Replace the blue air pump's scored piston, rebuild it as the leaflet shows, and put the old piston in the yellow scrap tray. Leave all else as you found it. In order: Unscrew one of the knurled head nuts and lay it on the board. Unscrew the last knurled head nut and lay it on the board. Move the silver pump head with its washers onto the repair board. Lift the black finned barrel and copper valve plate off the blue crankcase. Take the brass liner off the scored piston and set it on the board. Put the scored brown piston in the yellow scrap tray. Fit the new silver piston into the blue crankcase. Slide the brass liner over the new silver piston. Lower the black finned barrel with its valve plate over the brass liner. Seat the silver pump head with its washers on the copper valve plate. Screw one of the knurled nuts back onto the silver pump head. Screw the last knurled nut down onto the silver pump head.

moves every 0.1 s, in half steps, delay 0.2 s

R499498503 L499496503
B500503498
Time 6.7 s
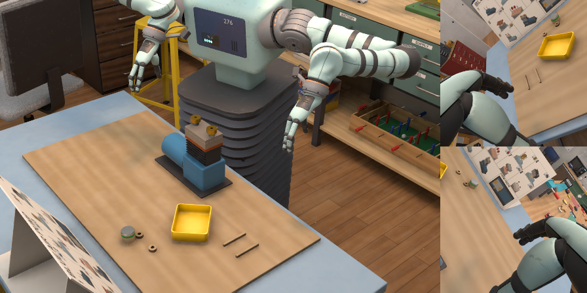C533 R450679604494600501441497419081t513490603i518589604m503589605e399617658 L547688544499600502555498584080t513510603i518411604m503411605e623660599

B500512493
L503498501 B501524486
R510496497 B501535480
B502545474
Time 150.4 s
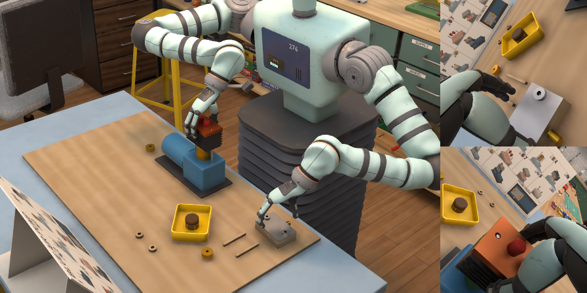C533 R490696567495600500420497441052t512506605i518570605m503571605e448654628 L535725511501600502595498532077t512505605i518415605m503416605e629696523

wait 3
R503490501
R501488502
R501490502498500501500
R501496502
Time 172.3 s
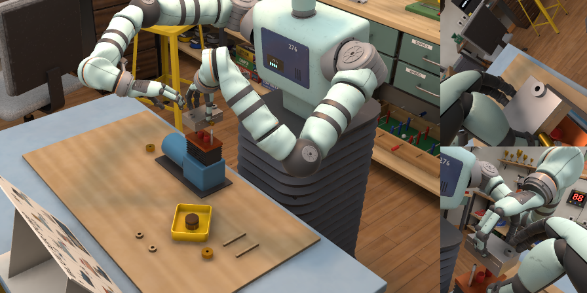C533 R465678569557580520575460448056t512505605i517574605m503574606e446637633 L486681565503600499560498420052t513493605i520428605m502429605e547683517

R485496519494508502500 L504494501500466500500
R492496513494510502500 L504496501500466500500
R500498513492512502500e491490532 L502496499500466500500e506500494
R503498518491516505500 L502494499501466502500
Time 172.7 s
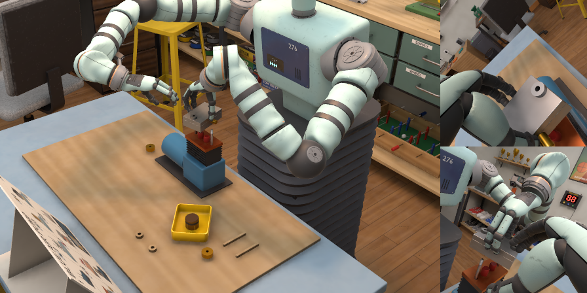C533 R462678572557582513572458445056t512505605i517574605m503574606e444636640 L486682565503600500579498438052t513493605i520428605m502429605e549682515

R505498522489520505500 L504494501501466502500
R506496525489522505500 L505494503500466500500
R506496525490522507500 L503494503500464500500
R503498524490522507500 L503494501498466501500e496484495
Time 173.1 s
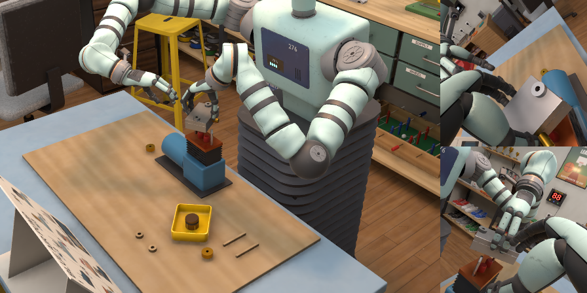C533 R462678577553584496565456437056t512505605i517574605m503574606e441633653 L487681564502600501594498465052t513493605i520428605m502429605e551680513

R502498520490522507500 L504494499498466501500
R503496518490522509500 L504494501500466500500
R507496515490522509500 L504496501500466500500
R509498514492522509500 L504494501500466500500
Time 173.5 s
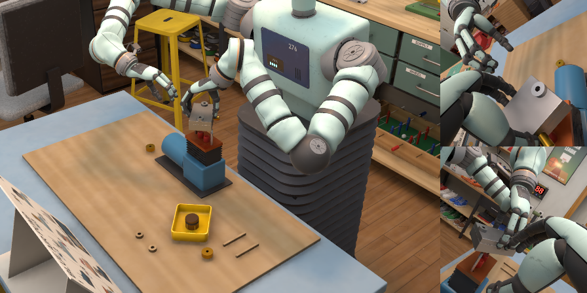C533 R462678580547587483557455431056t512505605i517574605m503574606e441630667 L487681564502600501599498487052t513493605i520428605m502429605e550675511

R508498512493522511500 L504494501500464500500t504463491i498523497m501513498e489470497
R508496512493524513500 L503494501500464500500
R509496514493526513500 L503494501500466500500
R509498516493526513500 L504494501500466500500
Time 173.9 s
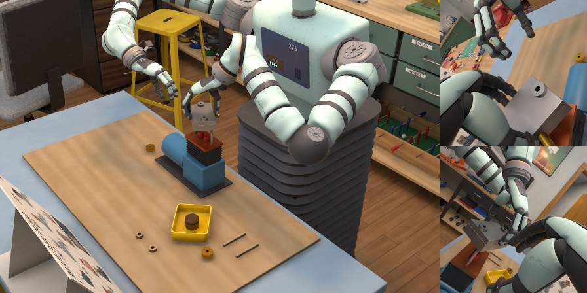C533 R463679582536589470547455424056t512505605i517574605m503574606e443628677 L488681564502600502599498515052t513493605i520427606m502429605e548667510

R512498517495528512500 L504494501500468500500
R513496515497530511500 L504494501500470500500
R515496514497530511500 L504494501500474500500
R515496516497530511500 L504494501500478500500e487474506
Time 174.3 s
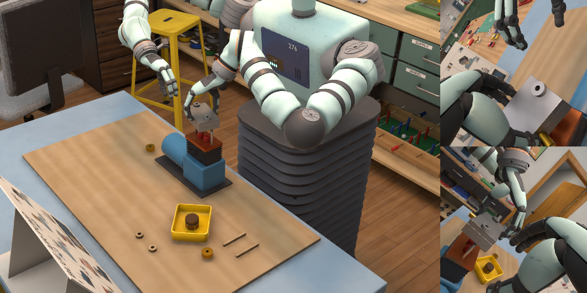C533 R465679586518590460532456416056t512505605i517574605m503574606e447624687 L488682564501600502591498541052t513493605i519427606m502429605e545656511

R519496515499528509500 L504496501500482500500
R521496512500524506500 L503496501500486500500
R513496508501514504500 L502494499500492500500
L504494499
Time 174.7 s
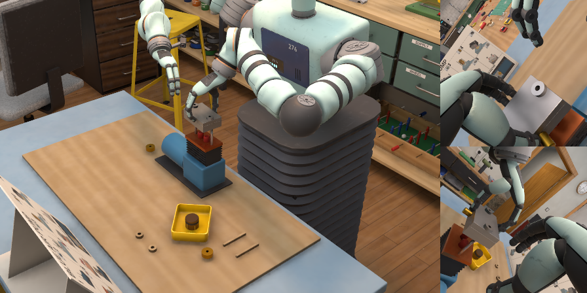C533 R468679589505590457518456412056t512505605i517574605m503574606e452616691 L488682564501600502585498552052t514493605i519427606m502429605e542650512

R503498501500502500500 Li498524496m501513497
hold
R504496501
hold
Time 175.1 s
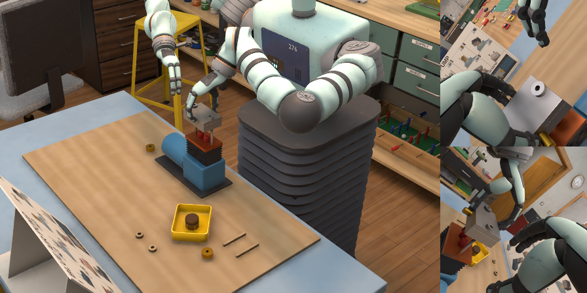C533 R468679589504590457516457411056t512505605i517574605m503574606e453614691 L488681564501600502585498553052t514493605i519427605m502429605e542649512

hold
L506496500498498501500
L506500500497498499500
L504502501
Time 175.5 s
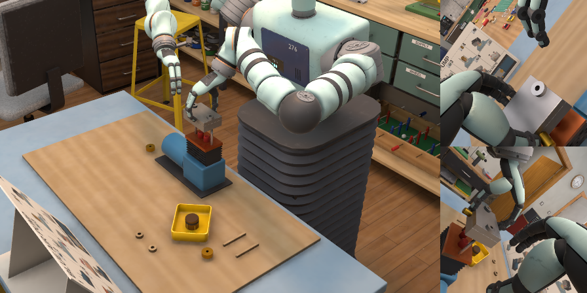C533 R468679589504590457516457411056t512505605i517574605m503574606e453614691 L489682564501600501584498554052t514493605i519427605m502429605e542649512

L504504501
L503504501499500498500
L501504502498500494500
L499504503498500492500
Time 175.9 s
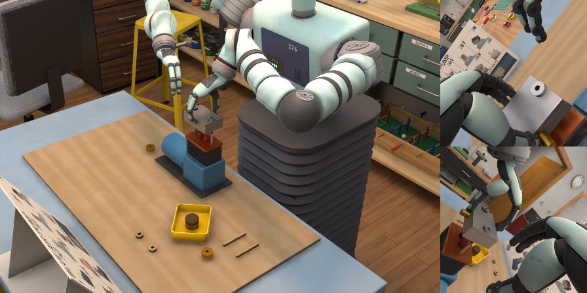C533 R468679589504590457516457411056t512505605i517574605m503574606e453614691 L489683564503600501584497554052t514493605i519427605m502429605e542649512

L499504503498500492500
L500504500t502463490
L500502500
hold
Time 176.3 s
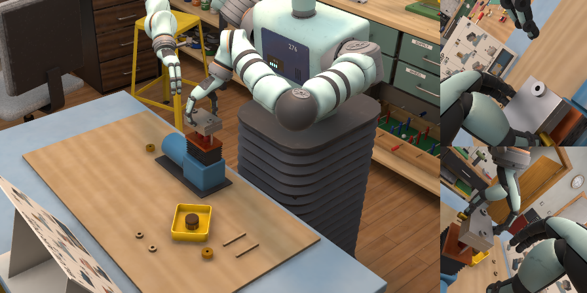C533 R468679589504590457516457411056t512505605i517574605m503574606e453614691 L489685564508600499584494554052t513493605i518428605m502429605e540649513

L503500501
L503502501
L503502501
L504502501501500504500
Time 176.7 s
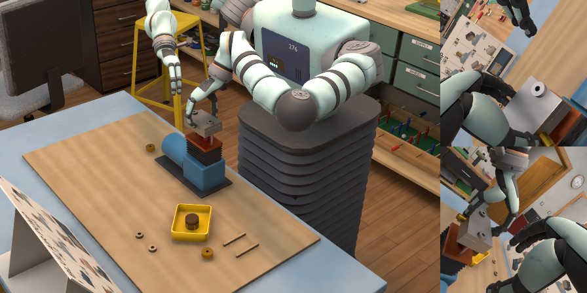C533 R468679589504590457516457411056t512505605i517574605m503574606e453614691 L489686564508600499584494554052t513493605i518428605m502429605e540650513

L506502500502500508500
L508504500502500508500
L508506498502500506500
L506504498501500504500
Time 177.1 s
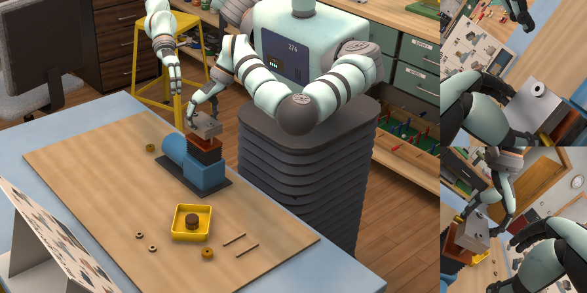C533 R468679589504590457516457411056t512505605i517574605m503574606e453614691 L489688564504600501584496554052t513493605i518428605m503429605e542653512

L504502499
L504502499
L504500499e503516501
L504500501e501516502
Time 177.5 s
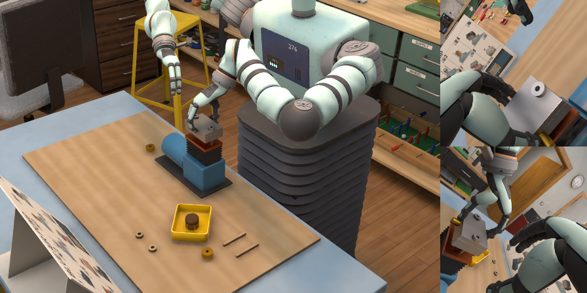C533 R468679590504590457516457411056t512505605i517574605m503574606e453614691 L489690564502600501584497554052t513493605i519428605m503429605e543655512

L504502499e502510499
L504504499
L504502499
L504504501
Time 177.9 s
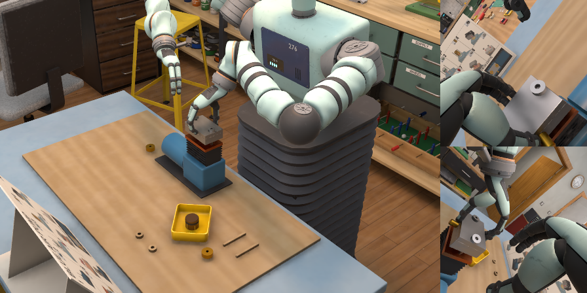C533 R468679589504590457516457411056t512505605i517574605m503574606e453614691 L489692564502600501584497554052t514493605i519428605m503429605e543657512

L503504501
L503504501
L503504501
L503504501
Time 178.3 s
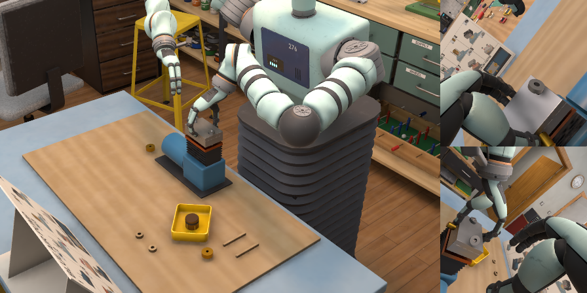C533 R468679589504590457516457411056t512505605i517574605m503574606e453614691 L489694564502600501584497554052t513493605i519428605m503429605e543659512

L503504501
L503502501
hold
L503496501
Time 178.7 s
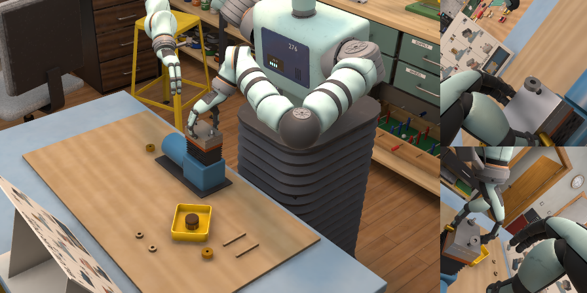C533 R468679589504590457516457411056t512505605i517574605m503574606e453614691 L489695564502600501584497554052t513493605i518428605m503429605e543660512

hold
hold
hold
hold
hold
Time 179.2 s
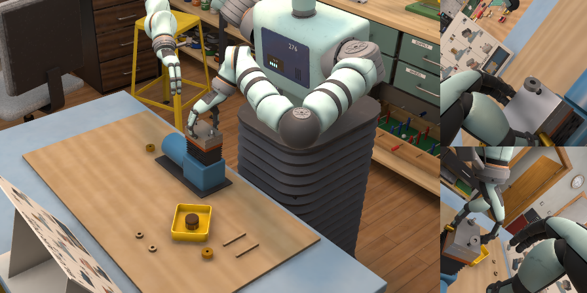C533 R468679589504590457516457411056t512505605i517574605m503574606e453614691 L489695564502600501584497554052t513493605i518428605m503429605e543660512

R513504500501498497500
R521512502502498493500
R530518501501496489500 Lt502463490i498524496m502513497
R536522501500494485500
R538526501502494485500
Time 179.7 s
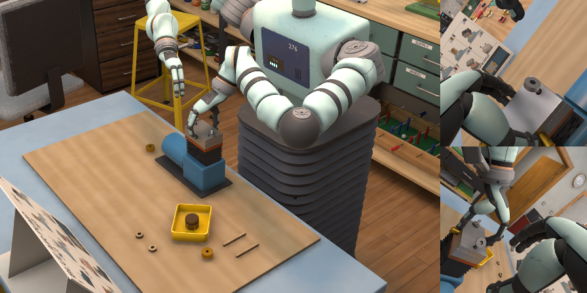C533 R472682589509590458516457411056t512505605i517574605m503574606e451616690 L489695564502600501584497554052t513493605i518428605m503429605e543660512

R538526501502496487500
R534524494501496489500
R526520488500496494500
R514516485
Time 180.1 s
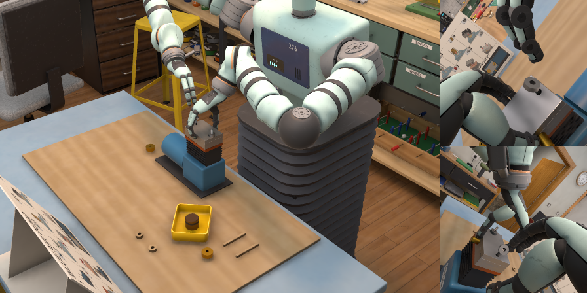C533 R480688589520589459514456411056t512505605i517574605m503574606e447623686 L489695564502600501584497554052t512493605i517428605m504429605e543660512

R508510487499500498500
R506504494
R504498499
hold
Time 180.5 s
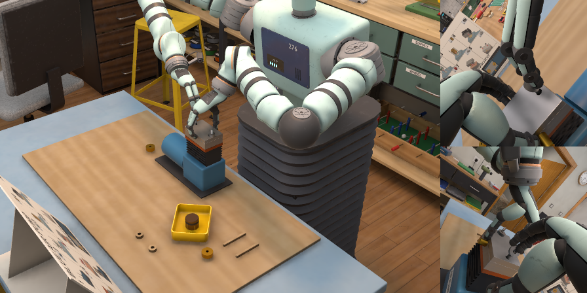C533 R482691586522589459514456411056t512505605i517574605m503574606e445626682 L489695564502600501584497554052t512493605i517428605m504429605e543660512

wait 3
R502498499
hold
hold
R504496499
R505498496
R505498494
R504498492
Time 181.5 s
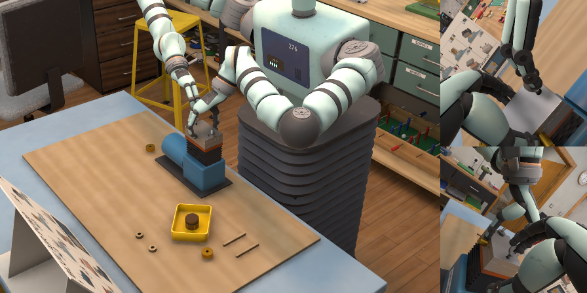C533 R482691586522589459514456412056t512505605i517574605m503574606e445626682 L489695564502600501584497554052t512493605i517428605m504429605e543660512

R504498492
R505498494
R505498496
R505498496
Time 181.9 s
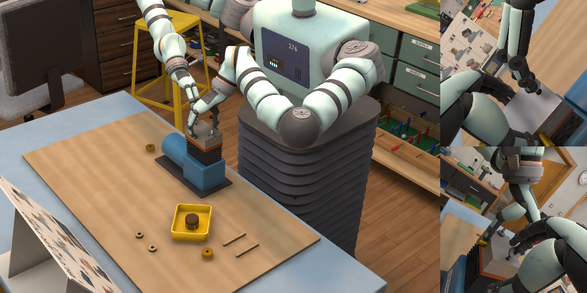C533 R482691585522589459514456411056t512505605i517574605m503574606e444626680 L489695564502600501584497554052t513493605i517428605m504429605e543660512

R505496496
R505496494
R505498494
R505498494
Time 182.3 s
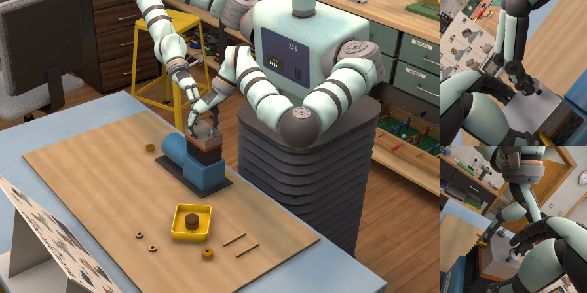C533 R483691584522589459514456411056t512505605i517574605m503574606e444626679 L489695564502600501584497554052t512493605i517428605m504429605e543660512

R505498496
hold
hold
R496488508 L504498501t502472495i500518498m500510498
